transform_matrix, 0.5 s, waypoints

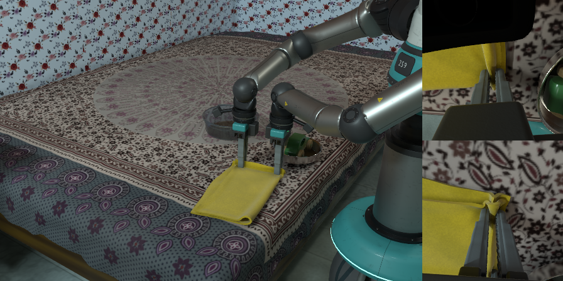R 401 -230 18, 0 1 -100, -57 -82 -1, 8. L 309 -170 18, 0 1 -100, -57 -82 -1, 7. Camera 723 960 689, -17 -88 -44, -98 19 0
right matrix: 0.820 -0.572 0.003 0.401 -0.572 -0.820 0.007 -0.230 -0.001 -0.007 -1.000 0.018; gripper: 0.008
left matrix: 0.820 -0.572 0.004 0.309 -0.572 -0.820 0.007 -0.170 0.000 -0.008 -1.000 0.018; gripper: 0.007

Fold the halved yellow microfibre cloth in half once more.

right matrix: 0.820 -0.572 0.009 0.415 -0.572 -0.820 -0.002 -0.211 0.009 -0.004 -1.000 0.070; gripper: 0.006
left matrix: 0.821 -0.571 -0.027 0.327 -0.571 -0.819 -0.048 -0.147 0.005 0.055 -0.998 0.068; gripper: 0.005
